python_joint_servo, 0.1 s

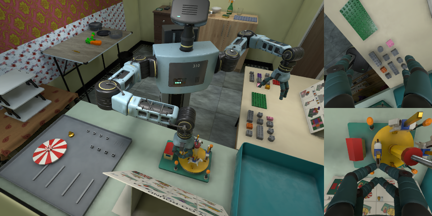R joints 99 35 -100 104 97 -82 4, 447 -93 914, 0 4 -100, 44 90 3, 3, tips 19 -9 131, 19 10 131, -19 7 130, -19 -4 131. L joints 84 142 -75 131 -78 96 13, 169 506 977, 0 -1 -100, 92 39 0, 112, tips 19 66 131, 19 -66 131, -19 -66 131, -19 66 131. Torso joints 645. Base. Camera 838 -254 1575, -72 12 -69, 16 99 1
right.servo_j([1.725, 0.616, -1.743, 1.821, 1.690, -1.427, 0.069])
right.gripper.move(0.003)
right.move_thumb(0.019, -0.009, 0.131)
right.move_index(0.019, 0.010, 0.131)
right.move_middle(-0.019, 0.007, 0.130)
right.move_ring(-0.019, -0.004, 0.131)
left.servo_j([1.473, 2.471, -1.300, 2.281, -1.367, 1.675, 0.234])
left.gripper.move(0.112)
left.move_thumb(0.019, 0.066, 0.131)
left.move_index(0.019, -0.066, 0.131)
left.move_middle(-0.019, -0.066, 0.131)
left.move_ring(-0.019, 0.066, 0.131)
torso.move(0.645)
base.move(0.000, 0.000, 0.000)

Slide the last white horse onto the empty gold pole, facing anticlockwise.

right.servo_j([1.725, 0.616, -1.743, 1.821, 1.689, -1.426, 0.069])
right.gripper.move(0.002)
right.move_thumb(0.019, -0.011, 0.131)
right.move_ring(-0.019, -0.006, 0.131)
